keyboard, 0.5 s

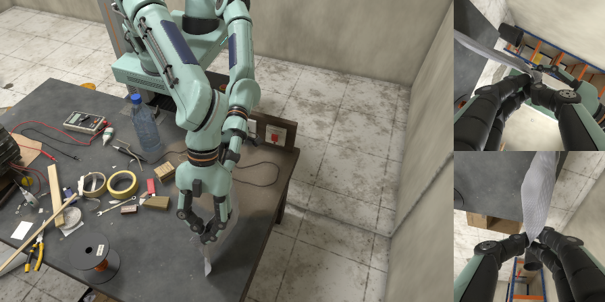R -77 649 337, -5 93 -37, 97 -4 -22, 0, tips 0 -5 176, 15 5 177, -15 4 179. L -41 654 482, -22 17 -96, 45 -85 -25, 0, tips 0 0 174, 15 -7 179, -15 -7 180. Camera 1305, -3 75 66, 100 4 0

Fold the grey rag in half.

R> d30 r17 w3 L> d29 r16 w4 q3
